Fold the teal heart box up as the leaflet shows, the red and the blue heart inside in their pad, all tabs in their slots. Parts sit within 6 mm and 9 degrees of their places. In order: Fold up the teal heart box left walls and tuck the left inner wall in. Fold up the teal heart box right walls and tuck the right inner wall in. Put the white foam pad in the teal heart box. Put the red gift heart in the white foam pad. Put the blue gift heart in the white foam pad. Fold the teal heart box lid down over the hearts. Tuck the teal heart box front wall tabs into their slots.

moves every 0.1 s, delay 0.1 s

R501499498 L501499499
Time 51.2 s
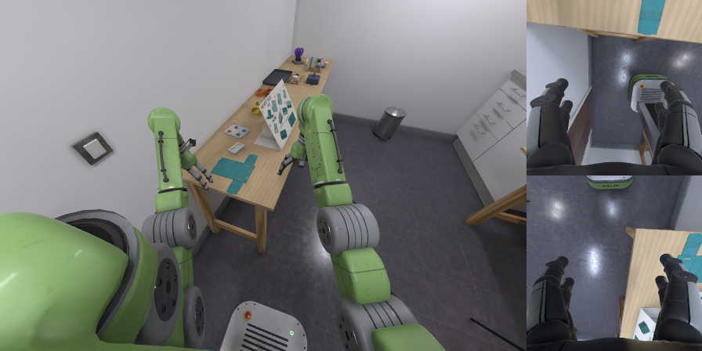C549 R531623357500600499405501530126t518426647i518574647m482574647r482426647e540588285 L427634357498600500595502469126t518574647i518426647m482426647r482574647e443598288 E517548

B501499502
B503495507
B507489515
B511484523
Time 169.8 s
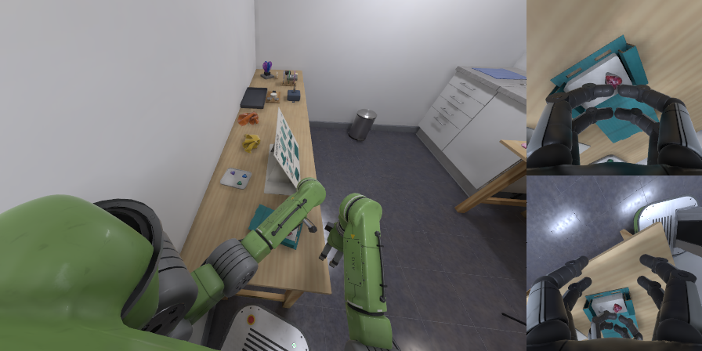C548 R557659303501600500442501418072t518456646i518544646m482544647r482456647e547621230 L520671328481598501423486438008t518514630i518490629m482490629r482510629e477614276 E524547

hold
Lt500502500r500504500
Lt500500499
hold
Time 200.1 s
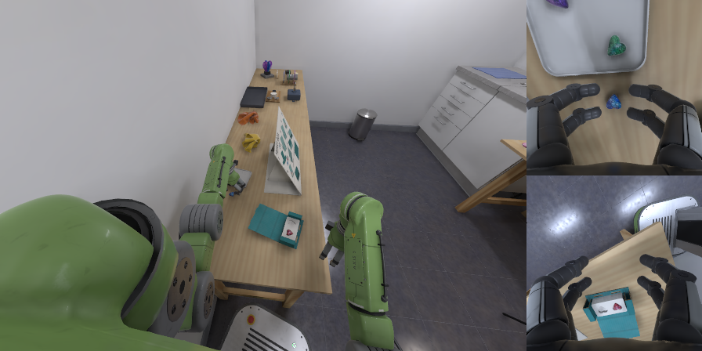C548 R557658303501600500442501418072t518456646i518544646m482544647r482456647e548620230 L460677383502600507594501465036t518526631i518474631m482474630r482526630e456607302 E524547

hold
hold
L501505497499503500500
L501511497498506501500
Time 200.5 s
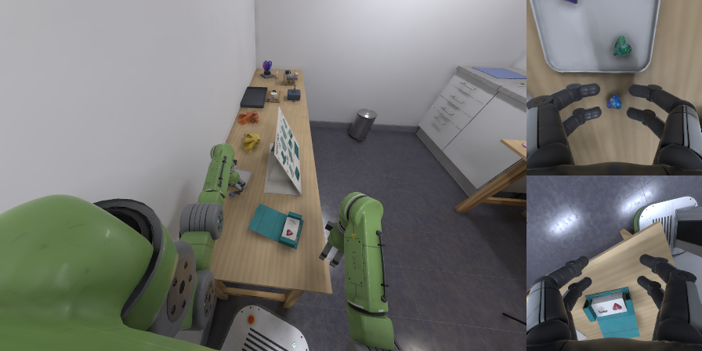C548 R557658303501600500442501418072t518456646i518544646m482544647r482456647e548620230 L459677383500600507595502469036t518526631i518474631m482474630r482526630e456607302 E524547

L501512498
L501510498
L501507498
L500505498
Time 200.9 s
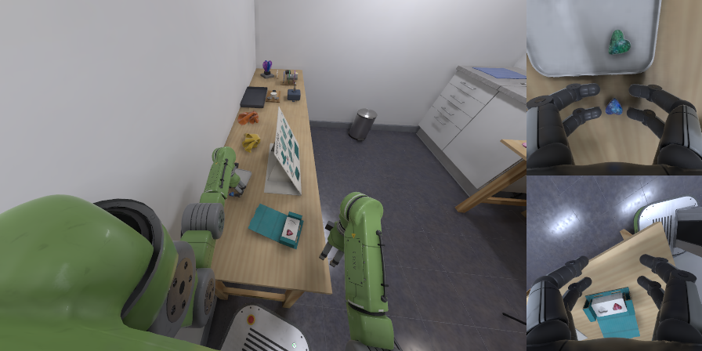C548 R557658303501600500442501418072t518456646i518544646m482544647r482456647e548620230 L459682382500600504593502464036t518526631i518474631m482474630r482526630e456609303 E524547

hold
hold
Lt500497500i500503500m500503500r500497500
Lt500494500i500505500m500505500r500495500
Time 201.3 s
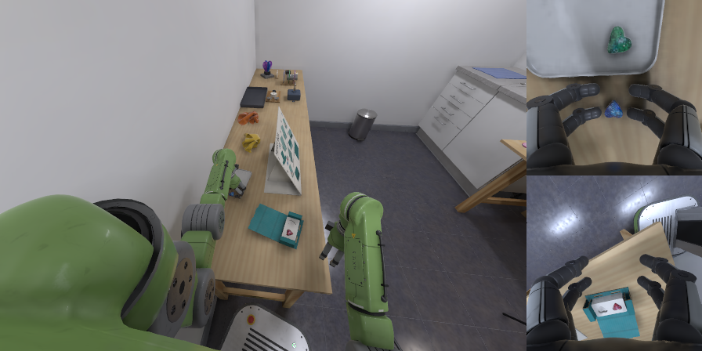C548 R557658303501600500442501418072t518456646i518544646m482544647r482456647e548620230 L459684382500600505593502464036t518526631i518474631m482474630r482526630e456610303 E524547

Li500505500
Li500505500m500505500r500495500
Li500505500m500505500r500495500
Lt500498500i500505500m500505500r500495500
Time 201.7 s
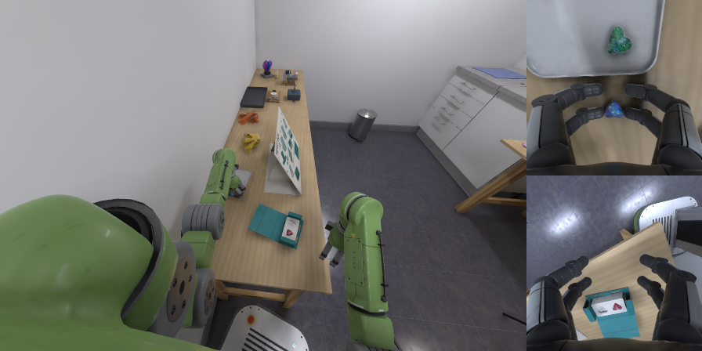C548 R557658303501600500442501418072t518456646i518544646m482544647r482456647e548620230 L459684382500600505593502464025t518520631i518479631m482479630r482521630e456610303 E524547

Lt500498500i500505500m500500501r500500501
Lt500497500i500505500m500499500r500501500
Lt500496500i500505500
Lt500496500i500505500
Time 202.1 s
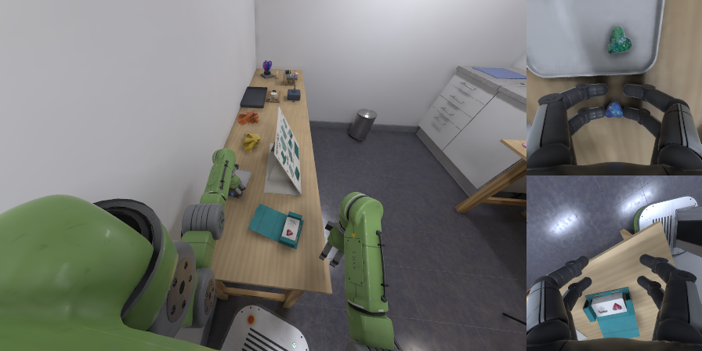C548 R557658303501600500442501418072t518456646i518544646m482544647r482456647e548620230 L459684382500600505593502464017t518518631i518485631m482481631r482520631e456610303 E524547

Lt500496500i500505500
Lt500497500i500505500
Lt500497500i500505500
Lt500497500i500505500
